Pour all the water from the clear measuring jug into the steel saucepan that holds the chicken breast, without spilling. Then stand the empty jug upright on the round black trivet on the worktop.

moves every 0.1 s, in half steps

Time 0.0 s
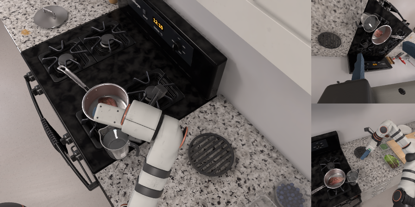C558 R488668339492590543404482521096e473655264

R498500500
R496494500
R496478500e500480500
R496462500e500466502
R498454502e500454500
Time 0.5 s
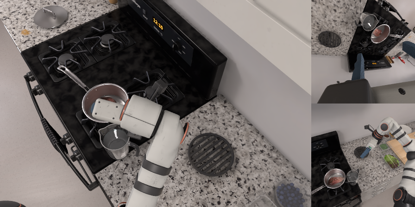C558 R488662339492590543404482521096e473650264

R498454502e498454500
R498460500e502464502
R498474500e506482503
hold
hold
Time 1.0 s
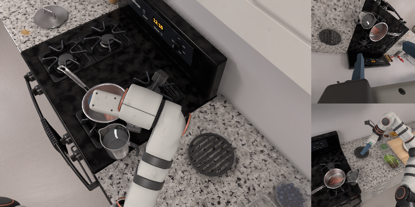C558 R488655339492590543404482521096e474642264

hold
hold
hold
R496500502
R497504508502502500500
R500512522504506502500
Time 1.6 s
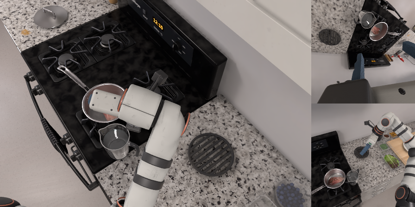C558 R488656340493590544404481522096e474642264

R502520540507512505500
R502530556511518507500
R501540568515522509500
R500550578519526512500
R497558587522532518500
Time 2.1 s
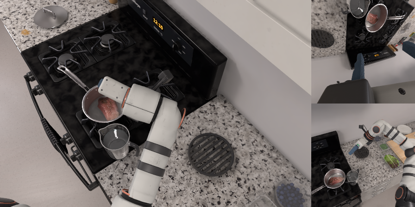C558 R489667358495583556413469538096e475646268

R493566591526536523500
R491570589529538529500
R486572584533540533500
R483574574536542539500
R482574564537544545500e502554502
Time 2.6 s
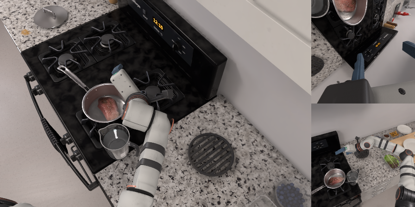C558 R486688380497563578449432553096e477657272

R485572548537544549500e500546498
R487566531539544548500e497556490
R489560513541544548500
R493554495539542548500
R500546480537540547500e490546477
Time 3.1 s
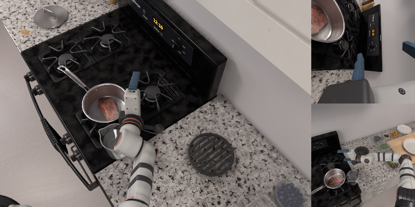C558 R484705384511532594508405532096e477670269

R503540468536538541500e487540473
R506532459534534535500e489532473
R509524453531530529500
R509518451527528525500
R507514453522524522500
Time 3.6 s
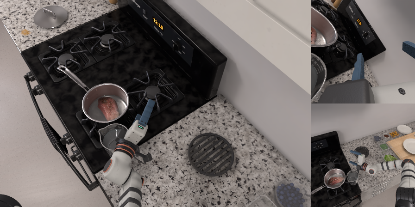C558 R487713372533510594542409494096e474678262

R506510459520520516500
R507506467515514511500
R504504478511510507500
R499502490504506504500
R498500498
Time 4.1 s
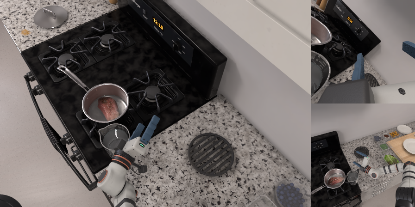C558 R488714365543502590548415480096e471681258

hold
hold
hold
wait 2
R496498500
R494498501
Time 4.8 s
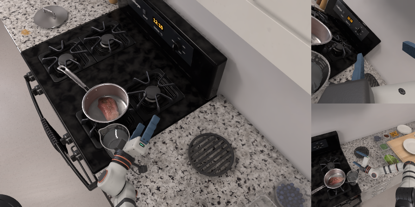C558 R488714365543503590548414480096e472680258

hold
hold
R496502496502500504460
R495506490505502508460
R492510485505504512460
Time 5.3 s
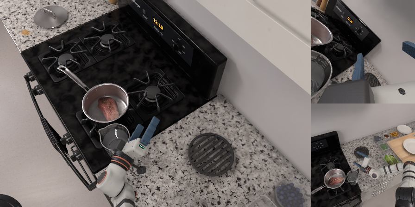C558 R488715364543502590550416478091e471681258

R492514477508506517460
R489516467512508523477
R488520461513510527500
R488520459513510527500
R488520459515510529500
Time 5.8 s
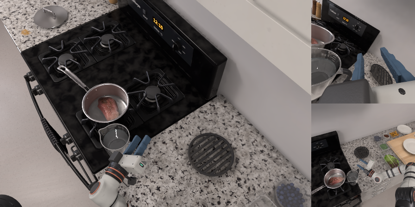C558 R485720354550503587565432465045e470681253

R488520461515508529500
R488520463513508529500
R485520469511506531500
R483522476509506533500
R484524484507504533500
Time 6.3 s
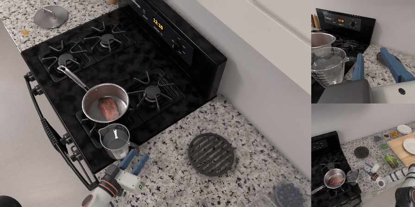C558 R482726344555508583578459453045e467681248

R483526488505502532500
R481528494503500532500
R480528498503498532500
R480524500503498528500
R482520502500498524500
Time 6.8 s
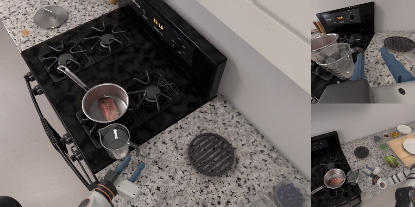C558 R477733342551520584586487451045e466682246

R486514503500500516500
R490508503499500510500
hold
hold
hold
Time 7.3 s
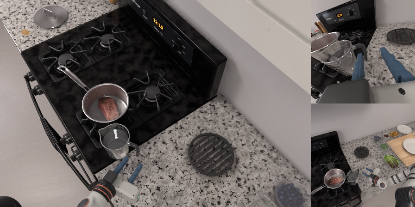C558 R476735342548525584587495451045e466682246

hold
R497508508498496502500
R498516518496492504500
R503524532496492504500
R508532543494492505500
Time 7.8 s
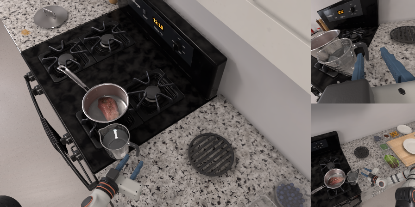C558 R476738346544527586589496456045e463686245

R513526547
R517516549
R514510541
R511508531
R513506525
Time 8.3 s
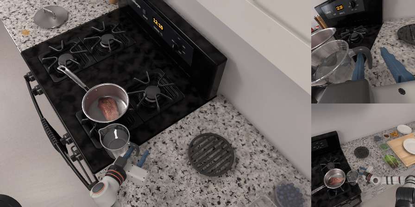C558 R481743357541529586591497458045e455702249

R512506523
R510506521
R508504517
hold
R500500502
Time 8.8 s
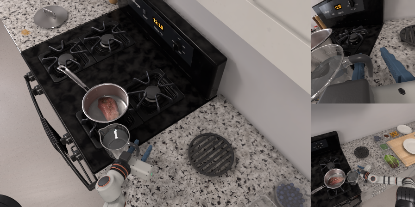C558 R484744362541529586590497458045e452706253

hold
hold
R498498502500500500460
R496498502500500500460
R496498500500500500460
hold
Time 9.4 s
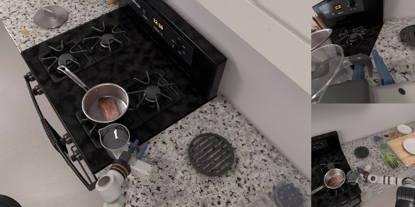C558 R484744362542529586590497457015e452706253

R498500500500500500475
R498498502500500500500
R498498500
R499492494
R503484488
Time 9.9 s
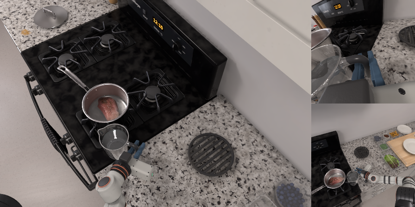C558 R484744361542530586590495458013e453705252

R512472483502504502500
R524464481502508504500
R537456492500514502500
R549454505498520500500
R538456516500520498500
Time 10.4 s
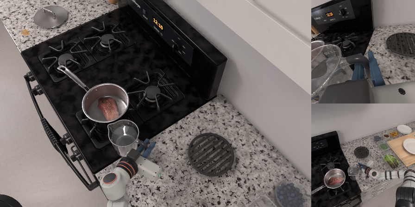C558 R495734359552530580585494447013e463694252

R519456526499514494500
R503454530497506492500
R497452530497502490500
R499454528497504486500
R501458526494504482500
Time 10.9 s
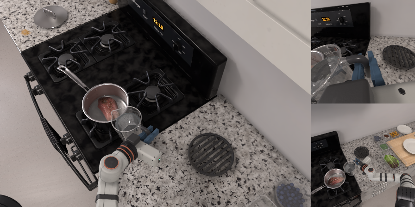C558 R497723366560528575580479443013e458703258

R498460524492502483500
R496464521491500487500
R495474515493500491500
R497482508497500494500
hold
